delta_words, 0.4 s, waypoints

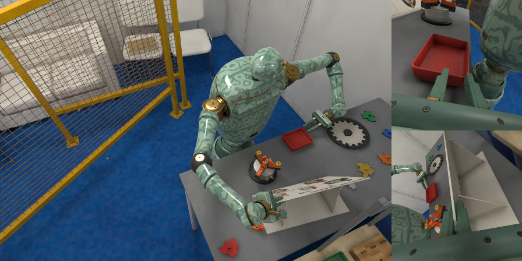R 291 1004 420, 71 52 48, 20 50 -84, 3. L 588 1200 932, -86 38 -35, -38 -1 92, 30. Base. Camera 2093, -4 79 62, 100 5 0

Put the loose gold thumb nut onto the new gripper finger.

R right 0 tipright 1 close 3 L left 22 up 3 away 16 tipaway 0 close 12 B500500501
